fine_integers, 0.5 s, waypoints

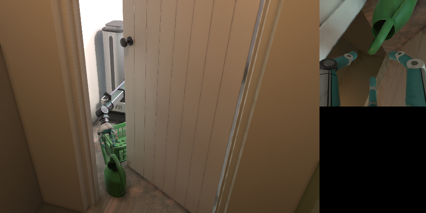R 144 -947 345, 53 -62 -57, 75 66 -3, 84, tips 0 -50 146, 43 25 146, -43 25 146. Camera 750 -2188 1435, -19 84 -50, 97 25 5
14409,-94748,34484,8979,20361,-5053,8393,0,-4979,14636,4331,2508,14649,-4323,2525,14639

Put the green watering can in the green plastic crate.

16640,-96826,30507,9323,22388,-3417,8425,0,-4995,14637,4277,2483,14649,-4312,2528,14642
